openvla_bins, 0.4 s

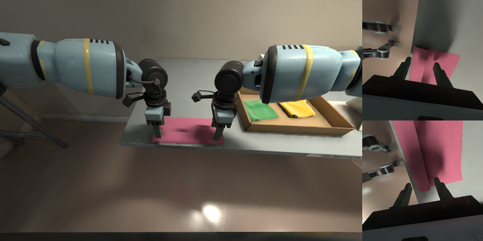R 129 38 481, 0 73 68, 6 -68 73, 58. L -79 30 487, 0 73 69, 6 -68 73, 58. Base. Head 0 49. Camera 433, 0 -66 -75

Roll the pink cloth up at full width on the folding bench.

127 129 122 152 128 128 134 128 129 122 151 128 128 134 128 128 128 128 128
